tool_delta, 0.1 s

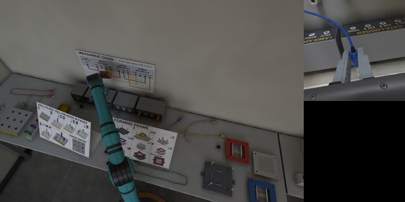R -338 1056 773, -1 98 22, -99 -4 16, 14. Base. Camera 1268, 1 82 57, 100 -1 0

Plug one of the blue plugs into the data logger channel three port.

R532549551504513510486 B500500500
